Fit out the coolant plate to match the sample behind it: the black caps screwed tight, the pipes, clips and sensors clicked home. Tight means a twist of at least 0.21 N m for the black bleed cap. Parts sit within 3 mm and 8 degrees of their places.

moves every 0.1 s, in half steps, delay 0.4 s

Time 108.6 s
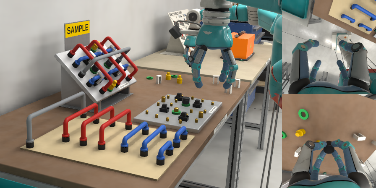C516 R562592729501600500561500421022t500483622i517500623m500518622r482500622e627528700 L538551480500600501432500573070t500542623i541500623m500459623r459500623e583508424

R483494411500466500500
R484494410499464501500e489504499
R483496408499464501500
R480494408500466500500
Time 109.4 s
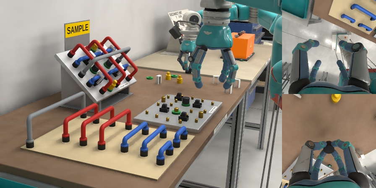C516 R553592691500600500593500463022t500483622i517500623m500518622r482500622e625529699 L538551480500600501432500573070t500542623i541500623m500459623r459500623e583508424

R485496407500464500500
R482498407500464500500
R480498405500466500500
R482498407500466500500
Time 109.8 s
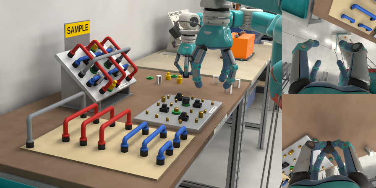C516 R548592671500600500599500489022t500483622i517500623m500518622r482500622e616538699 L538551480500600501432500573070t500542623i541500623m500459623r459500623e583508424

R482496410499464501500
R483496411499464501500
R481494412500464500500e433508460
R483498414500466500500e435494459
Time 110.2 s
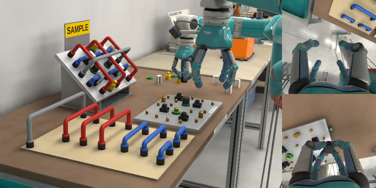C516 R544592651500600500599500515022t500483622i517500623m500518622r482500622e602547694 L538551480500600501432500573070t500542623i541500623m500459623r459500623e583508424

R484500418500466500500
R486500421500464500500e445504453
R486498424499464501500e448492453
R486496427499466501500
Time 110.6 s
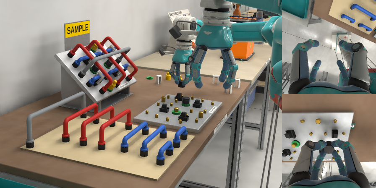C516 R540592635500600500593500538022t500483622i517500623m500518622r482500622e591550687 L538551480500600500432500573070t500542623i541500623m500459623r459500623e583508424

R486498433500466500500m500472481r530500481
R487496437500466500500
R490498440499470501500e464490457
R493510450499482501500e474482467
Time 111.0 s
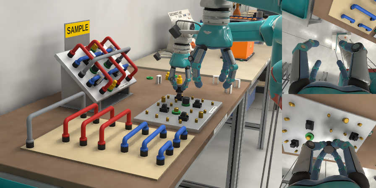C516 R536593616500600500578500563022t500483622i517500623m500518622r482500622e576550675 L538552480500600500432500573070t500542623i541500623m500459623r459500623e583509424

R495522464
R498530483
R502532496
R501520501
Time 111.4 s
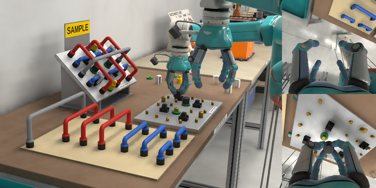C516 R533594603500600500563500578021t500483622i517500623m500518622r482500622e568548666 L538551480500600501432500573070t500542623i541500623m500459623r459500623e583508424

R501506501
hold
hold
hold
